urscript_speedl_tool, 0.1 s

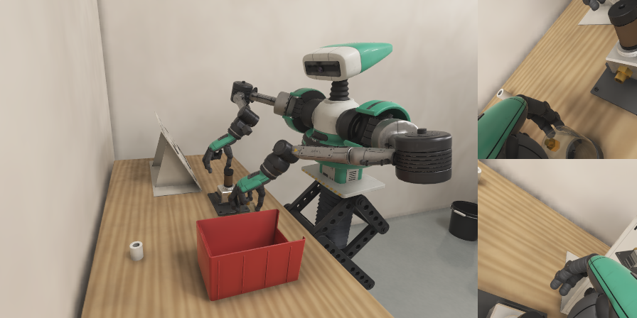R -59 377 960, 0 100 0, -99 0 -13, 44, tips 12 20 124, 24 79 126, 7 78 125, -10 40 66, -21 39 59. L 46 429 769, 1 100 0, 100 -1 -7, 47, tips 16 -16 124, 24 -78 125, 6 -77 125, -10 -43 56, -22 -42 51. Base. Camera 511, 1 33 94, 100 -4 0

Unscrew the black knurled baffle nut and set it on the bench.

speedl(in_tool([0.004, 0.022, 0.000, 0.01, 0.00, 0.20]), a=5) # right
rq_move(141) # right
set_thumb([0.010, -0.007, 0.005]) # right
set_index([0.000, 0.000, 0.000]) # right
set_middle([0.000, 0.000, 0.000]) # right
set_ring([0.000, 0.000, 0.000]) # right
set_little([0.000, 0.000, 0.000]) # right
speedl(in_tool([0.000, 0.000, 0.000, 0.00, 0.00, 0.00]), a=5) # left
rq_move(171) # left
set_thumb([0.000, 0.000, 0.000]) # left
set_index([0.000, 0.000, 0.000]) # left
set_middle([0.000, 0.000, 0.000]) # left
set_ring([0.000, 0.000, 0.000]) # left
set_little([0.000, 0.000, 0.000]) # left
set_base([0.000, 0.000, 0.00])
